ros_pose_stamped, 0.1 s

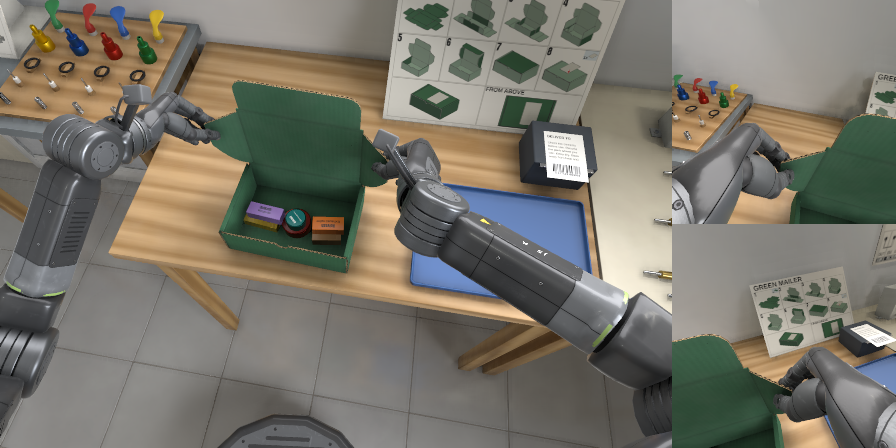R 618 -204 973, 45 53 -72, 76 -65 0, 0, tips 15 37 124, 21 50 125, 4 51 124, -13 51 122, -28 49 109. L 678 92 974, 21 -66 -73, -95 -30 0, 0, tips 15 -38 124, 21 -51 126, 3 -53 125, -13 -47 121, -28 -49 109. Base. Camera 213 -151 1528, 46 3 -89, 4 -100 -1
right_pose: {position: {x: 0.6176, y: -0.2041, z: 0.9734}, orientation: {x: -0.841, y: -0.390, z: -0.339, w: 0.158}}
right_gripper: {position: 0.0000}
right_thumb: {thumb_x: 0.0145, thumb_y: 0.0374, thumb_z: 0.1242}
right_index: {index_x: 0.0210, index_y: 0.0502, index_z: 0.1255}
right_middle: {middle_x: 0.0037, middle_y: 0.0511, middle_z: 0.1244}
right_ring: {ring_x: -0.0128, ring_y: 0.0505, ring_z: 0.1215}
right_little: {little_x: -0.0277, little_y: 0.0495, little_z: 0.1088}
left_pose: {position: {x: 0.6781, y: 0.0920, z: 0.9743}, orientation: {x: 0.749, y: -0.551, z: 0.298, w: 0.218}}
left_gripper: {position: 0.0000}
left_thumb: {thumb_x: 0.0148, thumb_y: -0.0382, thumb_z: 0.1236}
left_index: {index_x: 0.0209, index_y: -0.0508, index_z: 0.1257}
left_middle: {middle_x: 0.0033, middle_y: -0.0532, middle_z: 0.1255}
left_ring: {ring_x: -0.0126, ring_y: -0.0472, ring_z: 0.1215}
left_little: {little_x: -0.0275, little_y: -0.0493, little_z: 0.1091}
base: {forward: 0.0000, left: 0.0000, turn_left: 0.000}

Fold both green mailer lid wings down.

right_pose: {position: {x: 0.6110, y: -0.1942, z: 0.9732}, orientation: {x: -0.857, y: -0.354, z: -0.346, w: 0.144}}
right_thumb: {thumb_x: 0.0162, thumb_y: 0.0514, thumb_z: 0.1193}
right_index: {index_x: 0.0199, index_y: 0.0446, index_z: 0.1226}
right_middle: {middle_x: 0.0039, middle_y: 0.0490, middle_z: 0.1234}
right_ring: {ring_x: -0.0125, ring_y: 0.0496, ring_z: 0.1211}
right_little: {little_x: -0.0277, little_y: 0.0493, little_z: 0.1087}
left_pose: {position: {x: 0.6687, y: 0.0839, z: 0.9746}, orientation: {x: 0.770, y: -0.518, z: 0.310, w: 0.208}}
left_thumb: {thumb_x: 0.0162, thumb_y: -0.0505, thumb_z: 0.1197}
left_index: {index_x: 0.0204, index_y: -0.0434, index_z: 0.1228}
left_middle: {middle_x: 0.0038, middle_y: -0.0485, middle_z: 0.1233}
left_ring: {ring_x: -0.0122, ring_y: -0.0460, ring_z: 0.1211}
left_little: {little_x: -0.0276, little_y: -0.0490, little_z: 0.1091}
base: {forward: 0.0001, left: 0.0000, turn_left: 0.000}
